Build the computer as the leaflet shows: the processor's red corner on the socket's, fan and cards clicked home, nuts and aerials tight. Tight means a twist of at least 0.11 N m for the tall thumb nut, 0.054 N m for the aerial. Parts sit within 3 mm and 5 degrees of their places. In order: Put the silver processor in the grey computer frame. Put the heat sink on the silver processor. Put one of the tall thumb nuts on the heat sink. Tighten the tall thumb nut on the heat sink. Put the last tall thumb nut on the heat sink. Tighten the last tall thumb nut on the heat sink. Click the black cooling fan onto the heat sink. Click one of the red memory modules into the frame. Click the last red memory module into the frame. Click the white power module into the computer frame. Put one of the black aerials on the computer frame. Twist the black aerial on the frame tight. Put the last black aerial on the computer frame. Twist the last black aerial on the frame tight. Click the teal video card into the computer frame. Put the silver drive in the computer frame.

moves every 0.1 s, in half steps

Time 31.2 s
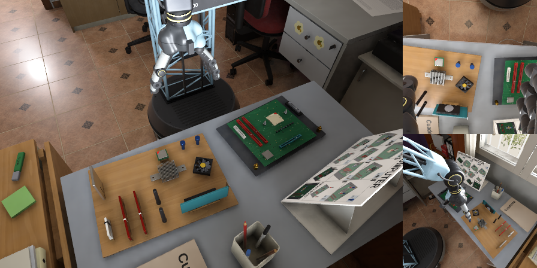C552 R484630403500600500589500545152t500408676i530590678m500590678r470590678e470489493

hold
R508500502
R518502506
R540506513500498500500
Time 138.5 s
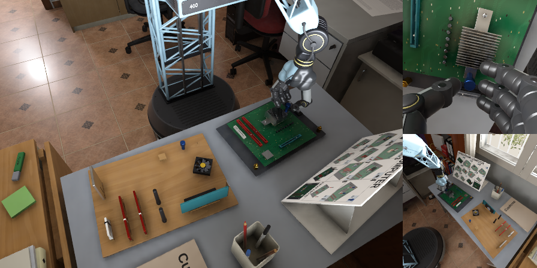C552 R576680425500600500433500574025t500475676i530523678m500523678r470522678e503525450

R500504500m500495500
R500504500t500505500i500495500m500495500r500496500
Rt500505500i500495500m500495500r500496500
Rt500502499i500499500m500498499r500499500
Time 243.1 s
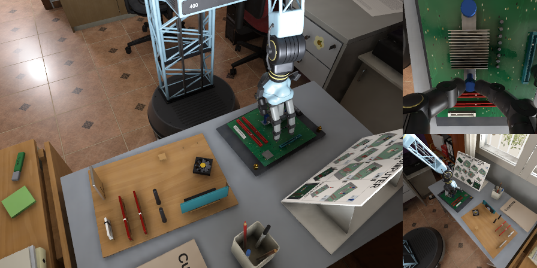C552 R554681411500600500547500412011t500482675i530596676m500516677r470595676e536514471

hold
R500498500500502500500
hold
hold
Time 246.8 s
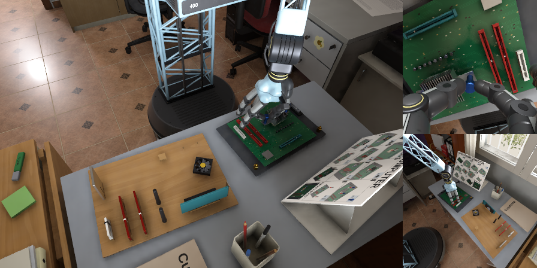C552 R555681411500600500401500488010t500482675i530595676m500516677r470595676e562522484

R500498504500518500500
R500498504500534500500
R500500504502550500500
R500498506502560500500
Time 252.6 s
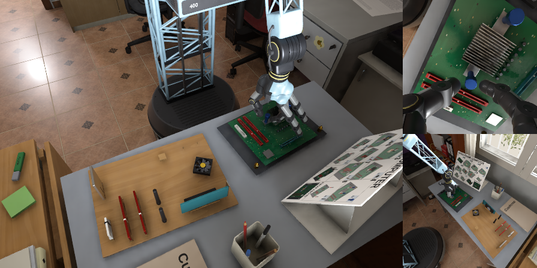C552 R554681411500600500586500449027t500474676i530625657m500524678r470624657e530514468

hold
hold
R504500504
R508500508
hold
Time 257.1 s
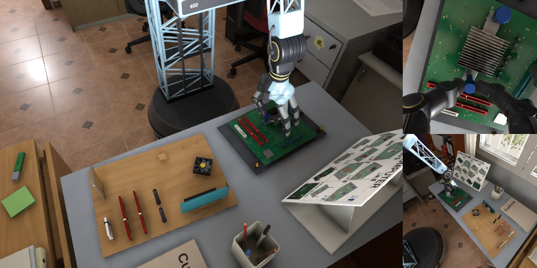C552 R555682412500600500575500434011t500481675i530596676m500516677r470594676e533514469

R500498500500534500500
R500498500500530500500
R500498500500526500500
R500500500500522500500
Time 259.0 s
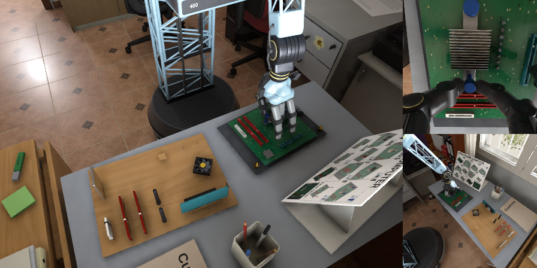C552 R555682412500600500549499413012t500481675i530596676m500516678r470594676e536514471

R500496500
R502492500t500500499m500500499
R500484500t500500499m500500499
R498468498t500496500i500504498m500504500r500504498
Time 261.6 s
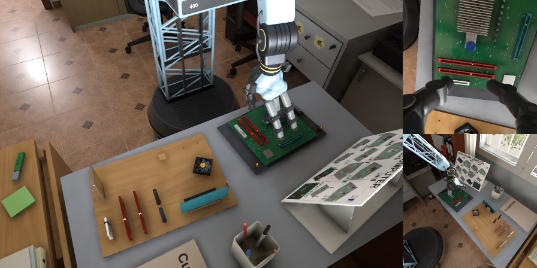C552 R545668404500600500560500420063t500456681i530615664m500543682r470616664e527508473

Rt500445497i500472516m500548499r500473516
Rt500463494i500480510m500534495r500480510
Rt500481495m500520495
Rt500490496
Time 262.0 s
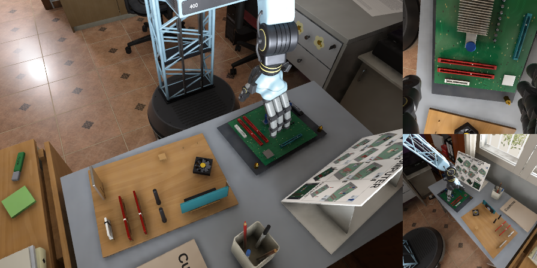C552 R545668404500600500560500420152t500411678i530591677m500587679r470592677e527508473

hold
Rt500499499i500497501m500499500r500497501
R494500496500496500500t500504500i500494501m500494500r500494501
R486500488500492500500t500508500i500491501m500491500r500491501
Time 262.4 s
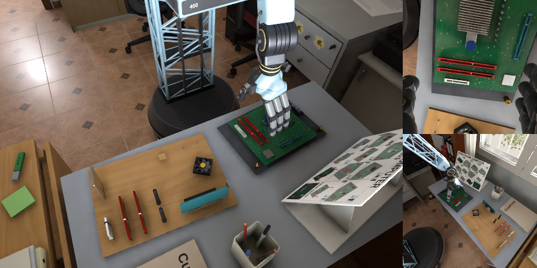C552 R544668404500600500561500421150t500411677i530586679m500585679r470587679e526508473

R471502477500486500500t500510500i500490500m500490500r500490500
R459504467500482500500t500510499i500490499m500490499r500490499
R451504459500478500500t500508499i500490499m500490499r500490499
R447504457500476500500t500507499i500490499m500490499r500490499
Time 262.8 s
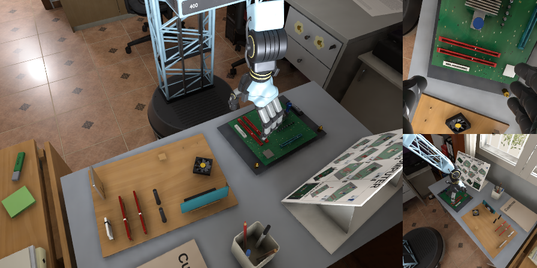C552 R536669397500600500571500430125t500423676i530572678m500571678r470573678e521509469

R445504457500474500500t500506500i500490500m500490500r500490500
R445504457500476500500t500507500i500490500m500490500r500490500
R445506459500476500500t500508500i500489500m500489500r500489500
R445506459498476500500t500509499i500489500m500489500r500489500
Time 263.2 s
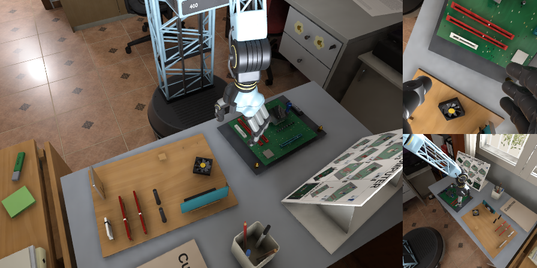C552 R525670389500600501583500444104t500431676i530559678m500558678r470560678e512512463

R445504459498474500500t500509499i500489500m500489500r500489500
R447500457500474500500t500509500i500489500m500495500r500489500
R447504457500476500500t500509500i500495500m500495500r500495500
R449508457500476500500t500510500i500495500m500495500r500495500
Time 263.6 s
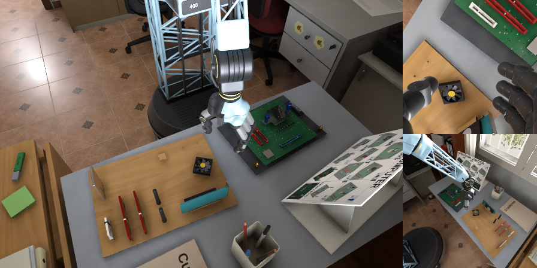C552 R514671380500600500591500460086t500441676i530549678m500550678r470549678e503515458

R449510457500476500500t500511500
R451512459500476500500t500499500i500499500m500499500r500499500
R455520463498480500500t500504500i500496500m500496500r500496500
R457528467498486500500i500499500m500499500r500499500
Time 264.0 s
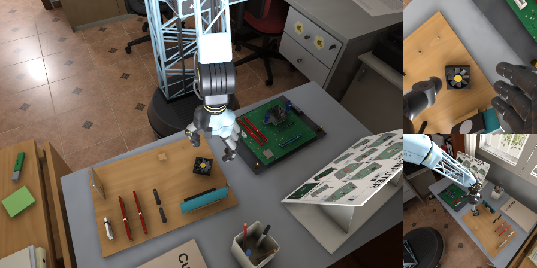C552 R504674372500600500597500474076t500446676i530546678m500546678r470546678e495521452

R461536473500492500500t500505500
R465538477500494500500t500503500i500499500m500499500r500499500
R474532487498496500500t500507500i500497500m500496500r500496500
R484520492498496500500t500502500i500501500m500501500r500501500
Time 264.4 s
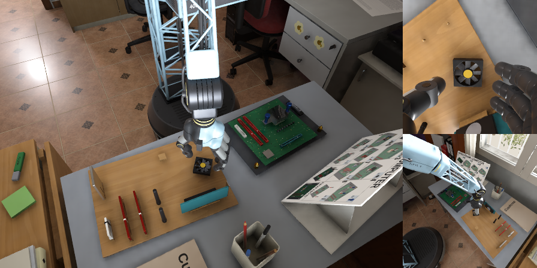C552 R498680368500600501598500478070t500451676i530545678m500545678r470545678e490527447

hold
R498502498
Rm500501500r500501500
hold
R500502500t500501500i500499500m500498500r500498500
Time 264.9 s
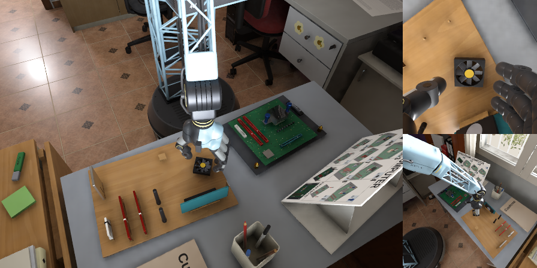C552 R497682368500600500598500479071t500452676i530546678m500546678r470546678e490528446

R500504500t500503500i500498500
R500508500t500501500i500499500m500499500r500499500
R500516500t500504500i500498500m500498500r500498500
R500524500500498500500t500500499i500499500m500499500r500499500
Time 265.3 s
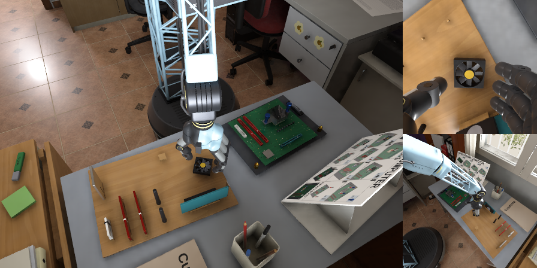C552 R497683368500600500598500479068t500454676i530545678m500545678r470545678e490529446

R498528500t500499500
R498530502500498500500t500499500
R498528502500498500500
R500526500
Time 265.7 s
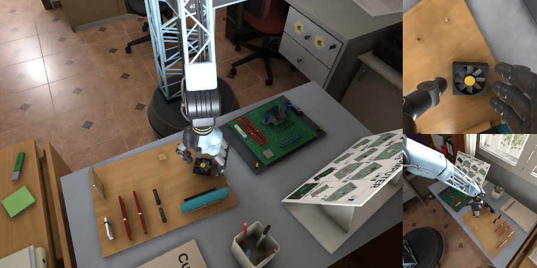C552 R497689368500600500598500481067t500453676i530544678m500544678r470544678e490533443

R500520500498498500500
R500514500
hold
hold
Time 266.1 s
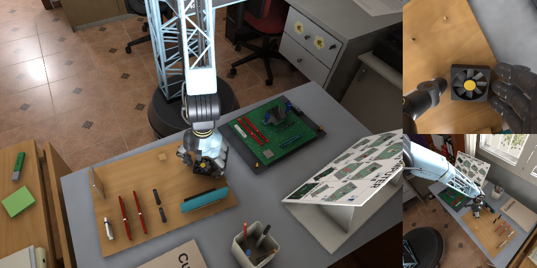C552 R497692368500600500598500482067t500453676i530544678m500544678r470544678e490535442

hold
R500500500t500502500i500498500m500498500r500498500
Rt500505500i500495500m500495500r500495500
R500502500
Rt500505500i500495500m500495500r500495500
Rt500505500i500495500m500495500r500495500
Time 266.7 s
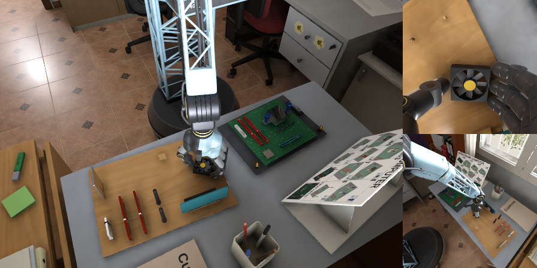C552 R497693368500600500598500482058t500458676i530540678m500540678r470540678e490535442

Rt500505500i500495500m500495500r500495500
R500500500t500501500i500499500m500499500r500499500
Rt500506499i500498500m500498500r500498500
Rt500511498i500496499m500496499r500496499
Rt500512497i500495499m500495499r500495499
Rt500513498i500493499m500493499r500493499
hold
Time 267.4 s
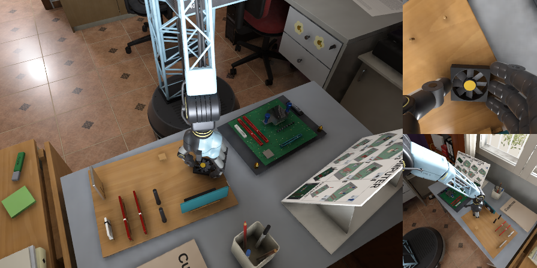C552 R497693368500600500598500482053t500461676i530537678m500537678r470537678e490535442

Rt500512498
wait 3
R500498500
R500494500
R500486500
R500480500
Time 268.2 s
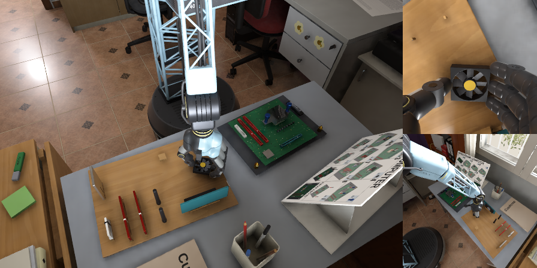C552 R497691368500600500598500482053t500461676i530537678m500537678r470537678e490534443

R500476500
R500476502
R500482502502500500500
R500488500
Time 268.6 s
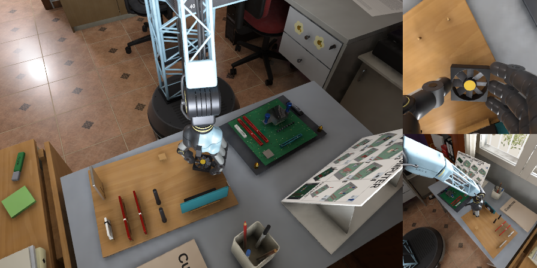C552 R497687368500600500598500482053t500461676i530537678m500537678r470537678e489531444

hold
hold
hold
R506492504500502500500
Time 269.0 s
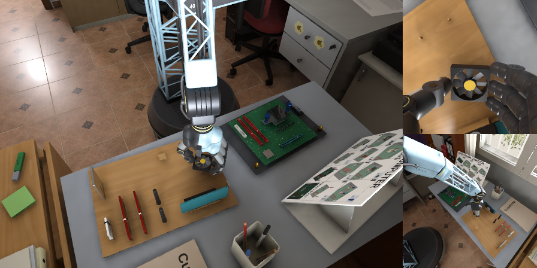C552 R497686368500600500598500482053t500461676i530537678m500537678r470537678e489531444

R512484510500504500500
R522470517500506500500
R531462523500510500500
R537452527500512500500
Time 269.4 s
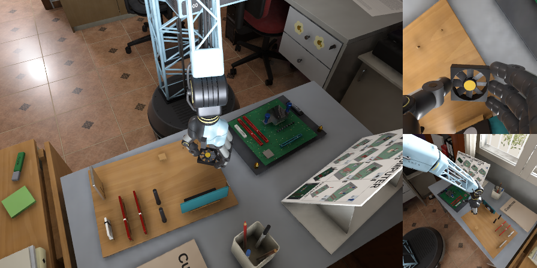C552 R501681370500600500597500477053t500461676i530537678m500537678r470537678e492526448

R539452531500514500500
R541456531500514500500e537460533
R547466533502516500500
R553480537502520500500
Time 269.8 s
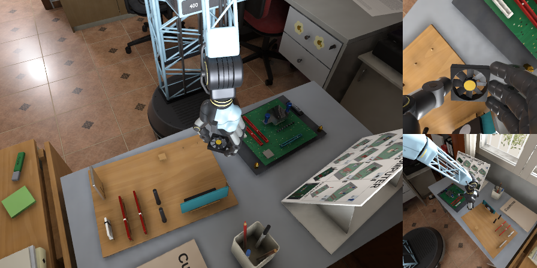C552 R511672378500600500594500466053t500461676i530537678m500537678r470537678e499518455

R555494541500522500500
R557500543500524500500
R559498543500524500500
R559498543502522500500
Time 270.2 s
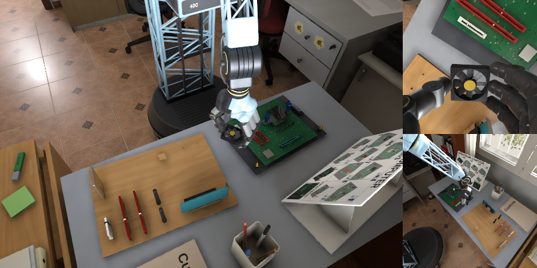C552 R523672386500600500587500450053t500461676i530537678m500537678r470537678e508514459

R559498543502522500500
R559500545502524500500
R559498545500524500500
R559496545500524500500
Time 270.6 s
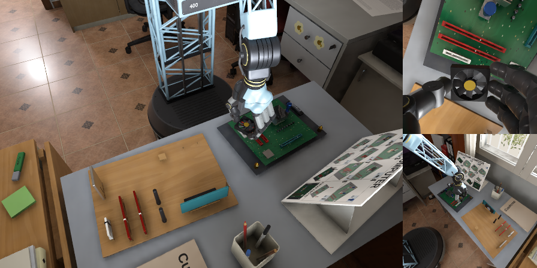C552 R535671395500600500577500436053t500461676i530537678m500537678r470537678e517512464

R557496543500522500500
R555498543500522500500
R555498541500524500500
R557496541500524498500
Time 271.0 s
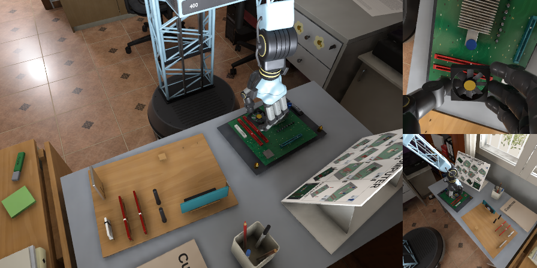C552 R546671404500600500565500424053t500461676i530537678m500537678r470537678e526510470

R559496541500522498500
R557498543500522500500
R557502545502520500500
R555506543500514500500
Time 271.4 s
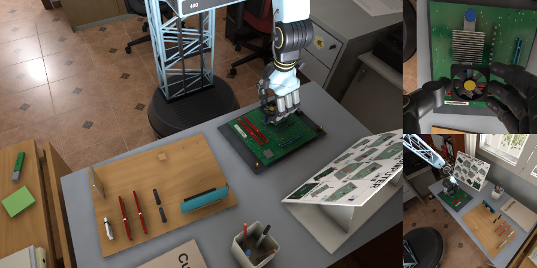C552 R558671412501600500553500415053t500461676i530537678m500537678r470537678e534508476

R553514539
R543524533
R531532525
R514530514
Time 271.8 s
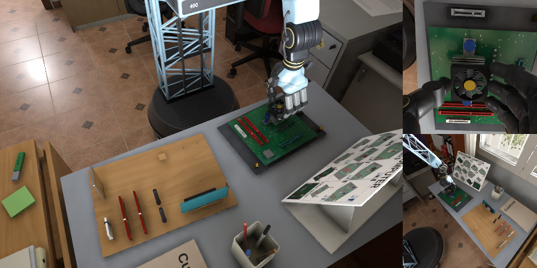C552 R566676418501600500552499415053t500461676i530537678m500537678r470537678e540510478

R506524506
R500514502
hold
hold
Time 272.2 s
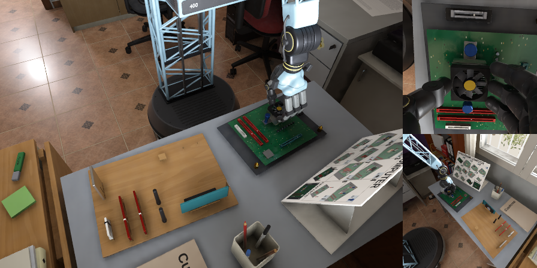C552 R566679419501600500552499415053t500461676i530537678m500537678r470537678e542512477

hold
R500502500
R500504502
R500506502
R500506502
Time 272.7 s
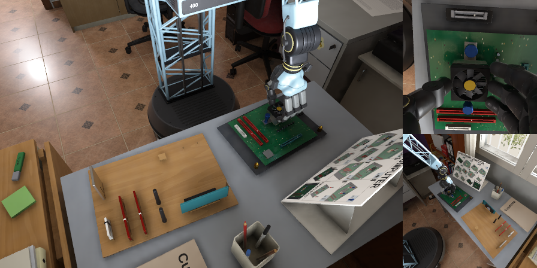C552 R566679419501600500552499415053t500461676i530537678m500537678r470537678e542512477

R500506500
R500506500
R500506500
hold
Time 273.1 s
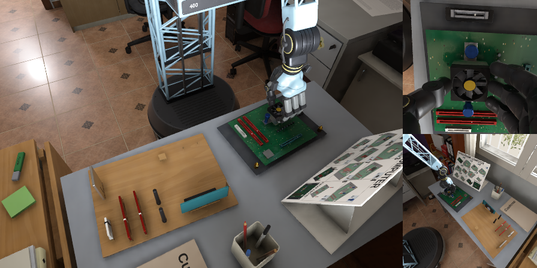C552 R566680419501600500552499415053t500461676i530537678m500537678r470537678e542513476

R500504500
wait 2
Rt500515496i500492498m500492498r500492498
R502502500t500523493i500488497m500487497r500488497
Rt500525493i500486497m500486497r500486497
R502504500
R502506500
R502508500
R502510500
R502512500
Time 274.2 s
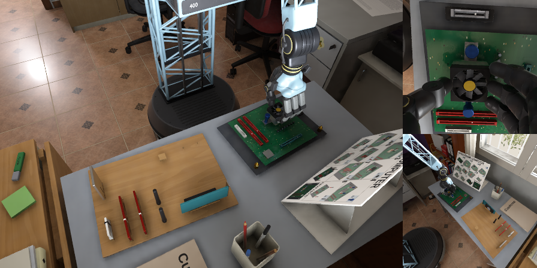C552 R566681419501600499552499415052t500461676i530536678m500536678r470536678e542513476

R502514500
R502516500
hold
R502516500
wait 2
R502512500
R502506500
R502502500
R502498500
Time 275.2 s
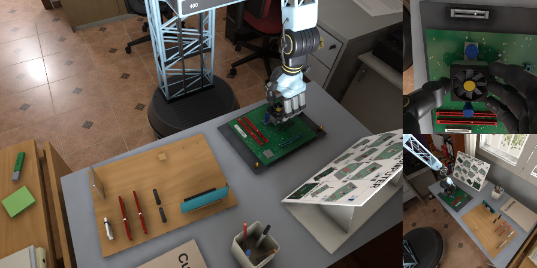C552 R566681419501600500552499415052t500461676i530536678m500536678r470536678e542513476

R502494500
R502492500
hold
hold
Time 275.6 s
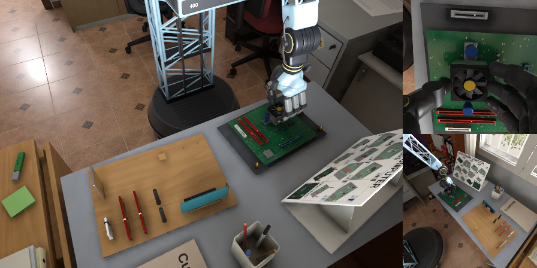C552 R566680419501600499552499415052t500461676i530536678m500537678r470536678e542513476

hold
hold
R498494502
R498490500e502494510
